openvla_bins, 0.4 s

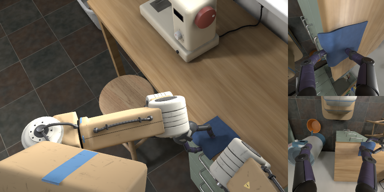R 233 265 864, 14 55 83, -51 -67 53, 126, tips 0 -74 146, 0 74 147. L 219 165 1230, 71 37 60, 62 -73 -28, 48, tips 0 32 146, 0 -32 147. Camera 1900, -14 -54 -83

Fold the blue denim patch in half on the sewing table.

128 128 128 128 128 128 255 128 128 128 128 128 128 127 128 127 128 128 128 98 128 128 128 128 128 128
